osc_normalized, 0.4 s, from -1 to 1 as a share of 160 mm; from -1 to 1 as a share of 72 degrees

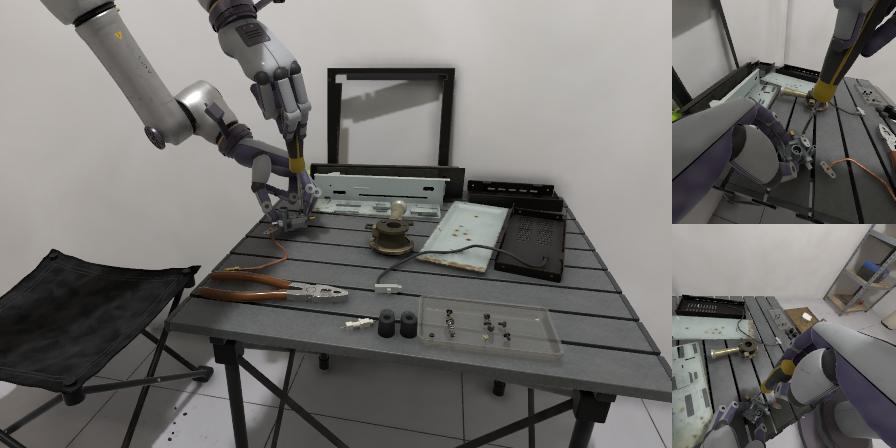R 579 20 180, 24 1 -97, -27 -96 -8, 14, tips 13 36 136, 24 69 138, 5 64 137, -11 28 71. L 602 62 23, -30 -55 -78, -88 48 0, 30, tips 18 -29 136, 25 -74 137, 6 -79 137, -11 -28 70. Camera 145 -487 320, 66 63 -40, 69 -72 -1

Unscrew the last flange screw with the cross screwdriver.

[0.001, -0.002, -0.001, 0.000, 0.000, 0.000, 1.00, 0.000, 0.000, 0.000, 0.000, 0.000, 0.000, 0.000, 0.000, 0.000, 0.000, 0.000, 0.000, 0.000, 0.000, 0.000, 0.000, 0.000, 0.000, 0.71, 0.003, -0.008, -0.001, 0.000, 0.000, 0.000, 0.000, 0.000, 0.000, 0.000, 0.000, 0.000]
